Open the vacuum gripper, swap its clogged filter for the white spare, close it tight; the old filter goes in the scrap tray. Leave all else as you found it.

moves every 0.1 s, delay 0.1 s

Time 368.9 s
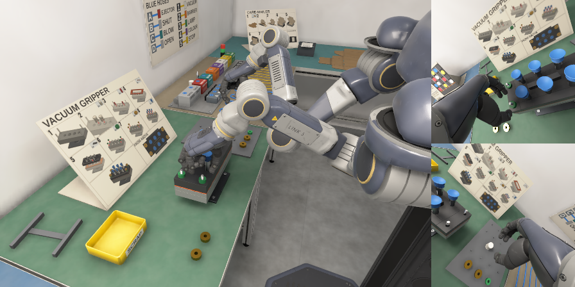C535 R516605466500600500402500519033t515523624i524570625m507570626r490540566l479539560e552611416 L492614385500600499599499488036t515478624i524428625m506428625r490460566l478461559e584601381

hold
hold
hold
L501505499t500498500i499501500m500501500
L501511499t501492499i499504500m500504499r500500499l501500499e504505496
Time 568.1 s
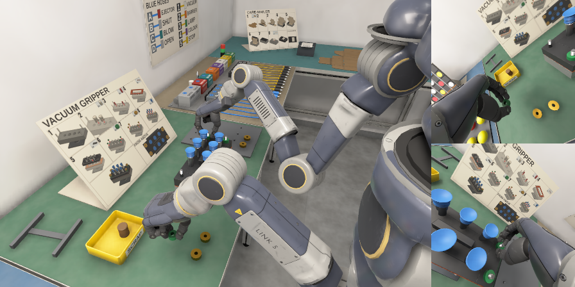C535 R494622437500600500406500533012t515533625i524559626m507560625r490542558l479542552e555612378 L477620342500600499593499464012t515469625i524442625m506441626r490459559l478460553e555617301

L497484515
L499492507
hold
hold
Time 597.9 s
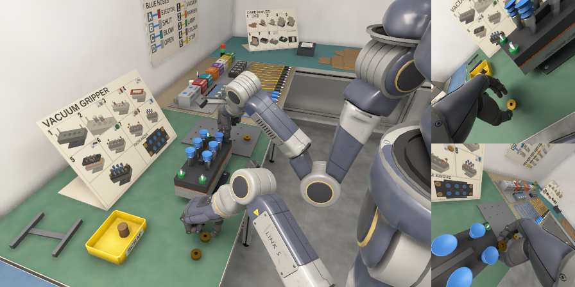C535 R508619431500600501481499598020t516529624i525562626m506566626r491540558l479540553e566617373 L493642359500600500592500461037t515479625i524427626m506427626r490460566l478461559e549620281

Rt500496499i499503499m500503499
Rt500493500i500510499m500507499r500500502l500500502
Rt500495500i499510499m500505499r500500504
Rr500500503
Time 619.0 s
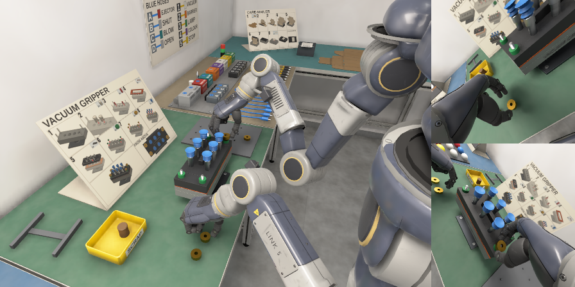C535 R509620431499600500402500481023t515527624i524565625m506566625r490540566l479539559e557614385 L494642359500600500592500461037t515479625i524427626m506427626r490460566l478461559e549620281

R501499499500503500500t500499500i500498500m500496500
R501500499500522499500t500504499m500499499
R501500499500541499500t501513496i499496498m500496498r500500498l500500498
R502500499500549500500t502520494i498492497m499493497r500500497
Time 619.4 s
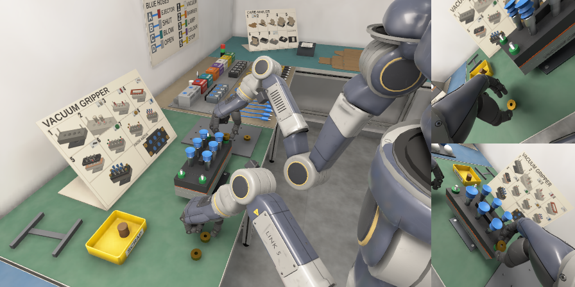C535 R508620431501600500400501504021t515528624i524563626m507564625r490540566l479539559e560615383 L493642359500600500592500461037t515479625i524427626m506427626r490460566l478461559e549620281

R501500499501551500500t503520494i498491497m499492497l501500497
R500499499501551500500i498489497m500491497r500500497
R500499500500551501500r500500497l501501498
R500500500500552501500r500500497l500500498e488496488
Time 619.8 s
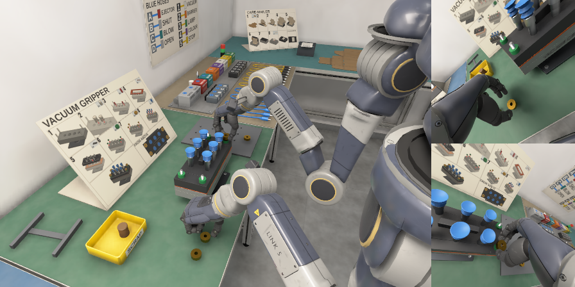C535 R508620431501600500432500573018t515531624i524563625m506564625r490540562l479539556e571618375 L494642358500600500592500461037t515479625i524427626m506427626r490460566l478461559e549620281

R501500499500548500500r500500497l500500498
R501499499500529499500
R501499499500510499500r500501497l500501498
R501499499500502500500t503515495i498491497m499493497l500501498
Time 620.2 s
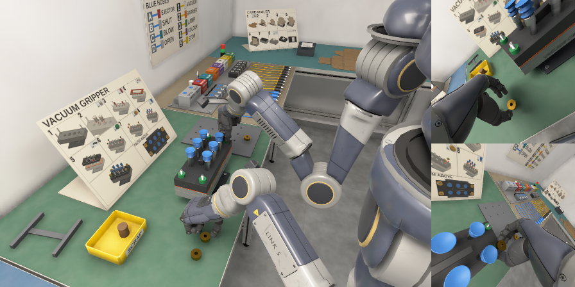C535 R508620432500600500480500598018t515530624i524563625m507564625r491540559l479540554e565616371 L493642359500600500592500461037t515479625i524427626m506427626r490460566l478461559e549620281

Rt503512497i499493498m499494498l500501498
Rr499501499
Rl500501499
Rr499501499
Rt501506499i499496499m500497499
Rt500500499i499500500m500499500r501499500l500499500
Rt500499500i500502500m500502500
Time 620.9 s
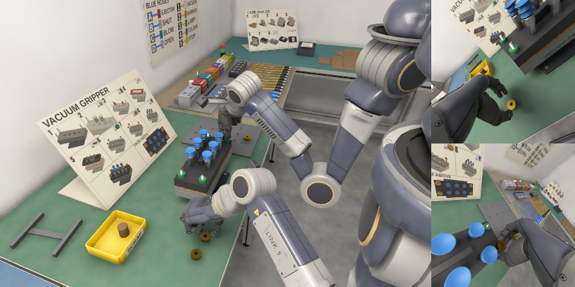C535 R508620432500600500481500598020t515529624i524564626m506564625r490542556l478541551e565616371 L494642359500600500592500461037t515479625i524427626m506427626r490460566l478461559e549620281

Rt500498500i500503500m500503500
Rt500497500i500503500m500504500
R501500500t500494500i500507500m500507500r500500502l501500502
Rm500505500r499501505l501499503
Rr499500505l500499503
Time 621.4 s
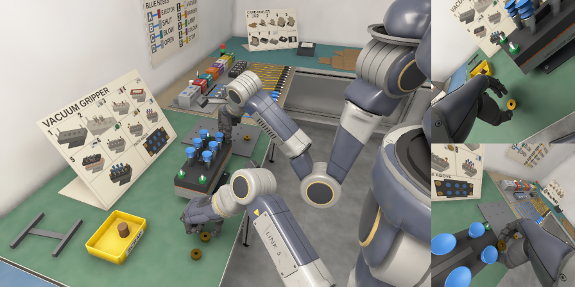C535 R508620432500600500481500598031t515524624i524570626m506571625r491541558l479540552e565616371 L493642358500600500592500461037t515479625i524427626m506427626r490460566l478461559e549620281

Rt500498500m501500500l500499505
R501499499m501500500r500500502
R501499499500488500500r500500502l500500504
R501500499500467500500r500500502
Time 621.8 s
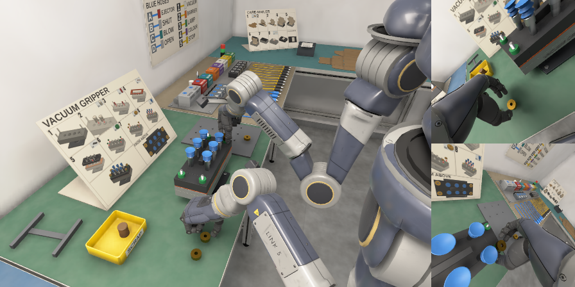C535 R508620431500600500478500598036t515522624i524572626m506572625r490541563l478539558e565616371 L493642359500600500592500461037t515479625i524427626m506427626r490460566l478461559e549620281

R502500500500454500500r500500502
R502499500500450500500r500500502
R501499500500449500500
R500499500500449501500r500499501l501500500
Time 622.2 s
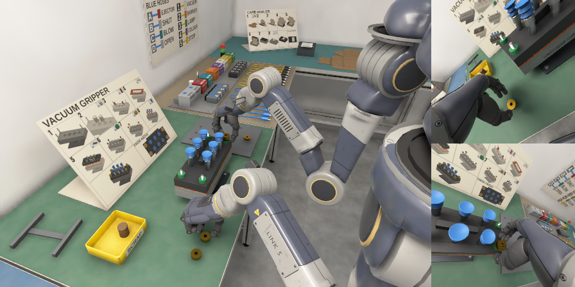C535 R509620431501600500421501562036t515522624i524573626m507572625r490541565l478539559e571618375 L494642359500600500592500461037t515479625i524427626m506427626r490460566l478461559e549620281

R500499500499449501500
R501499499499448501500
R501498500500460501500
R501498500500481501500e485494509
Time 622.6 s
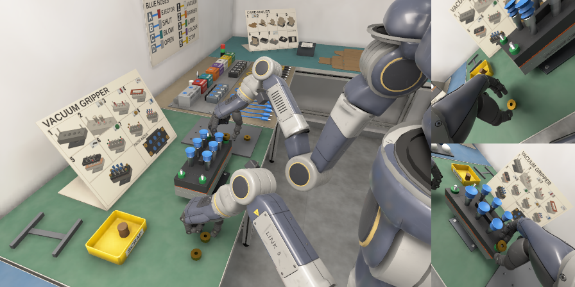C535 R509620431500600500401500490036t515522624i524573626m507572625r490540566l479539559e561615382 L493642359500600500592500461037t515479625i524427626m506427626r490460566l478461559e549620281

hold
hold
hold
hold
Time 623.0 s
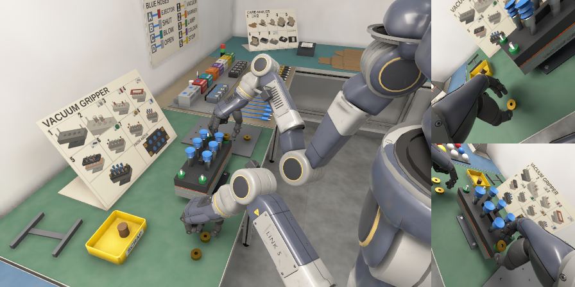C535 R509619431500600500402500481036t515522624i524573626m507572625r490540566l479539559e557613385 L494642359500600500592500461037t515479625i524427626m506427626r490460566l478461559e549620281

Rt500504500i499494500m500496500
Rt500505500m500495500
Ri500493500m500495500
Rt500504500i500494500m500495500
Rt500503500i500494500m500495500
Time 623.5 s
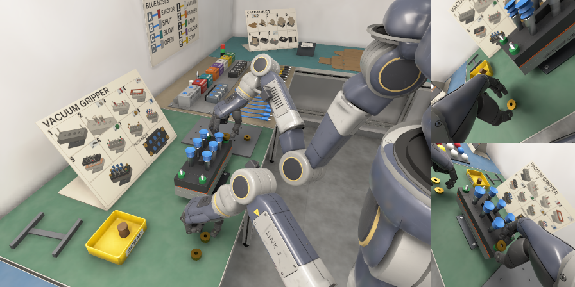C535 R509620431500600500402500481026t515526624i524566626m507567625r490540566l479539559e557613385 L494642359500600500592500461037t515479625i524427626m506427626r490460566l478461559e549620281

Rt500504500i500498499m500495500
R501500499501504500500t500501500i500497499m500499499
R501500499500522499500t501508498i499494498m500496498r500500499l500500499
R501500499500541499500t502515496i498491498m499493497r500500497l500500497
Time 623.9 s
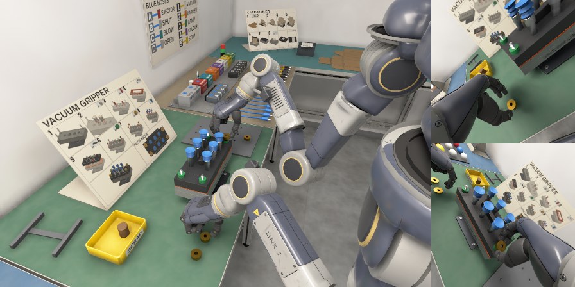C535 R508620431500600500401500483021t515527625i524563626m507564626r490540566l479539559e558614384 L493642359500600500592500461037t515479625i524427626m506427626r490460566l478461559e549620281

R501500499501549500500t503517495i498490497m499492497
R502500499501551501500t503518495i498489497m499492497r500500497l501500497
R501500500500551500500t503518494i498489496m500491496r500500497
R501500500500551500500l501501498
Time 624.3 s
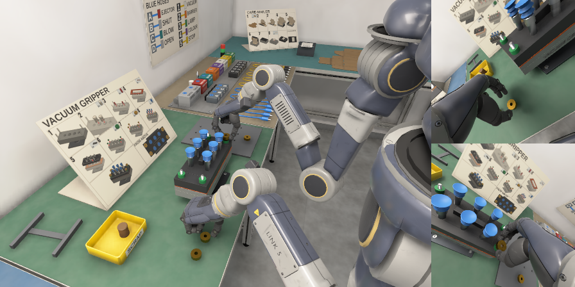C535 R508620431500600500414500550018t514530624i524563626m506563625r490540563l479539556e570618376 L494642358500600500592500461037t515479625i524427626m506427626r490460566l478461559e549620281

R501500500501552500500i498488496r500500497l500500498
R501500499501548500500e479493487
R501499499500529500500m500492497r500501497l500500498
R501499499500510500500
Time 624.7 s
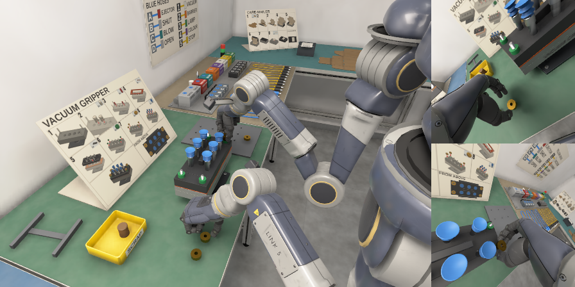C535 R508620432500600500472500596018t515530624i524562625m506563625r490540559l479540554e567617372 L493642359500600500592500461037t515479625i524427626m506427626r490460566l478461559e549620281

hold
Rr500501499l500501499
Rt502513496i498491497m500494497
Rt500504499i499497499m500498499
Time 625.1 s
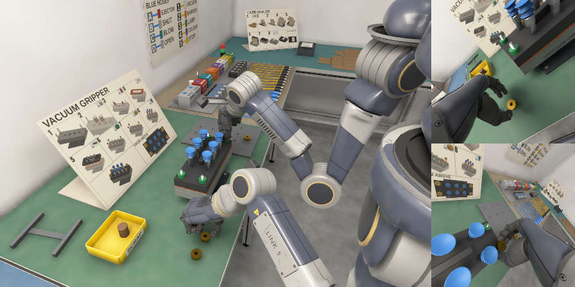C535 R508620432500600500481500598018t515530624i524562625m506563625r490541557l479541552e565616371 L494642359500600500592500461037t515479625i524427626m506427626r490460566l478461559e549620281

Rt500499500i500501500m500501500r500499501l500499501
Rt500498500i500502500m500502500
Rt500497500i500503500m500503500
Rt500496500i500504500m500504500
Rt500495500i499508499m500506500r500500503l500500502
Ri499506499r500500504l500500503
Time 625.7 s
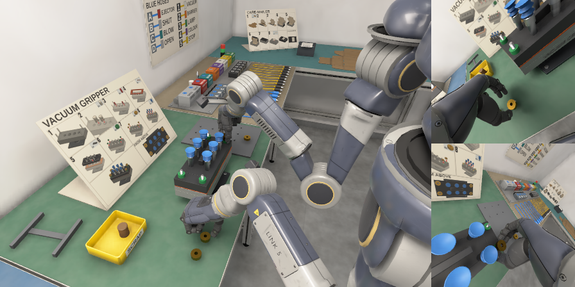C535 R508620431500600500481500598028t514525624i525568626m506568625r490540558l478540553e565616371 L494642358500600500592500461037t515479625i524427626m506427626r490460566l478461559e549620281

Ri499503500r500499503
Rr500500502
R501500500500496500500t501499500r500500502l500500502
R501500500500478500500r500500502
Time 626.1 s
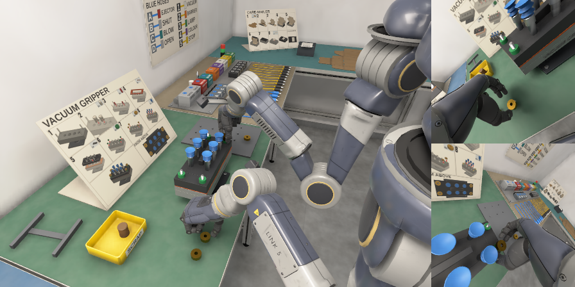C535 R508620431500600500480500598035t514523624i523572625m506572625r491540562l478540556e565616371 L493642359500600500592500461037t515479625i524427626m506427626r490460566l478461559e549620281

R501499500500459500500r500500503l501499503
R502499500500451500500t500499501
R501499499500449500500
R501499499500449501500l500500501
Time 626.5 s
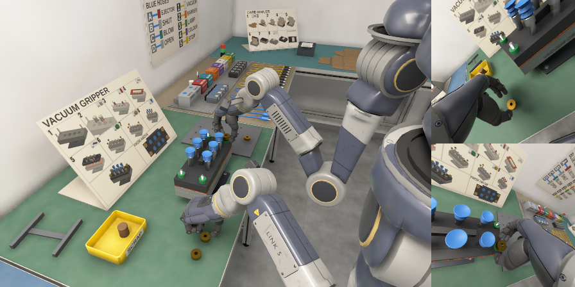C535 R509620431501600500428501569036t515521624i523572625m506572625r491540565l479539559e571618374 L494642359500600500592500461037t515479625i524427626m506427626r490460566l478461559e549620281

R500498500500449501500
R500498500500448500500
R501498500500452501500
R501499500500471501500
